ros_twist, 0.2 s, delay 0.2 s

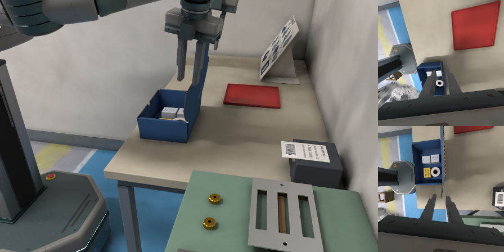R 757 -156 1018, -13 13 -98, 97 -18 -15, 31. L 765 169 1019, -15 -14 -98, 99 1 -15, 30. Base. Camera 923 -908 1313, -19 85 -50, 98 21 -1

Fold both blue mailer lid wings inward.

right_twist: {linear: {x: 0.000, y: 0.000, z: 0.000}, angular: {x: 0.00, y: 0.00, z: 0.00}}
right_gripper: {position: 0.031}
left_twist: {linear: {x: 0.000, y: 0.000, z: 0.000}, angular: {x: 0.00, y: 0.00, z: 0.00}}
left_gripper: {position: 0.030}
cmd_vel: {linear: {x: 0.000, y: 0.000}, angular: {z: 0.00}}
